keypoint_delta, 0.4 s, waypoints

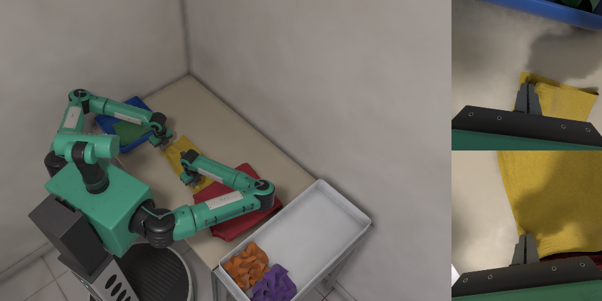R -156 1517 969, 0 100 0, 77 0 64, 2. L -326 1517 1193, -1 100 0, 74 0 67, 2. Base. Camera 1543, 0 79 61, 100 0 0

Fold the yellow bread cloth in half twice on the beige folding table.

R500500500495500496505500504 L500500500511500510489500490 B500500500
